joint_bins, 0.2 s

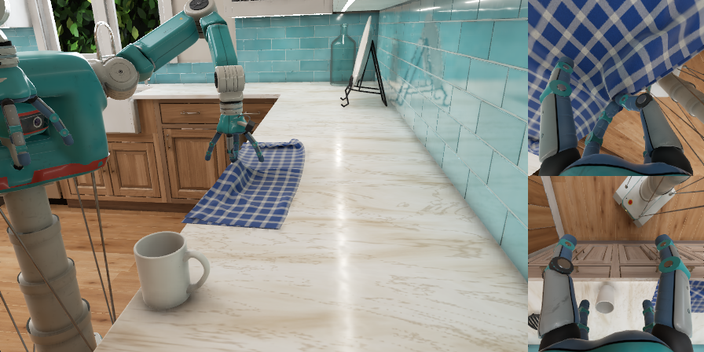R joints 106 28 -70 84 107 -97 -10, 418 1 233, 0 0 -100, 0 100 0, 126, tips 0 -73 123, 72 0 123, 0 72 123, -72 0 123. L joints 27 123 -50 129 -75 56 -24, 260 494 66, -1 0 -100, 71 -71 0, 0, tips 0 8 122, 75 0 122, 0 -3 118, -76 0 122. Torso joints 478. Camera 1141 -23 401, -77 53 -36, 58 81 -3

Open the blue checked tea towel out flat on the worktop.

128 128 128 128 128 128 128 255 128 128 128 128 128 128 128 128 128 128 128 128 134 129 134 114 142 142 114 0 128 128 128 128 128 128 128 128 128 128 128 128 128
